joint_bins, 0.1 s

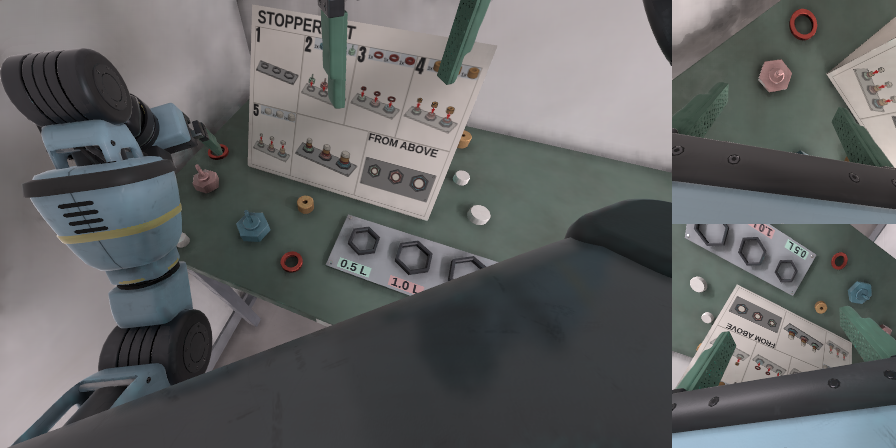R joints 131 37 -66 110 -65 115 -99, 399 -165 314, 0 0 -100, 0 100 0, 110. L joints 68 -13 -8 100 -5 -114 11, 603 110 120, 46 -12 -88, -3 -99 12, 110. Torso joints 413. Base. Camera 176 -23 455, 51 -18 -84, -34 -94 0

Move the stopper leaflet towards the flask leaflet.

132 130 120 121 131 123 132 162 128 128 128 128 128 128 128 255 128 128 128 128
